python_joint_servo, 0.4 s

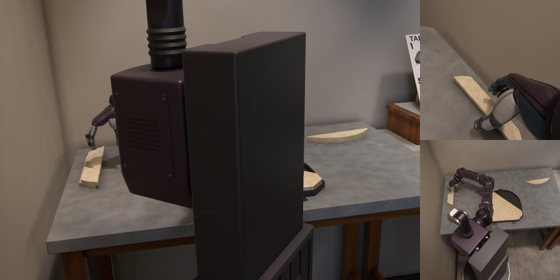R joints 74 60 -77 73 112 -61 -49, 548 -302 95, -3 5 -100, 61 79 2, 61, tips 12 3 105, 17 76 106, 3 77 106, -11 76 102, -23 78 91. Torso joints 658. Base. Camera -432 610 527, 53 -79 -32, -84 -54 -5
arm.servo_j([1.297, 1.053, -1.341, 1.266, 1.962, -1.072, -0.847])
arm.gripper.move(0.061)
arm.move_thumb(0.012, 0.003, 0.105)
arm.move_index(0.017, 0.076, 0.106)
arm.move_middle(0.003, 0.077, 0.106)
arm.move_ring(-0.011, 0.076, 0.102)
arm.move_little(-0.023, 0.078, 0.091)
torso.move(0.658)
base.move(0.000, 0.000, 0.000)

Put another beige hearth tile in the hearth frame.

arm.servo_j([1.339, 0.879, -1.400, 0.980, 1.961, -1.013, -0.792])
arm.move_index(0.017, 0.076, 0.105)
arm.move_little(-0.023, 0.077, 0.091)
torso.move(0.655)
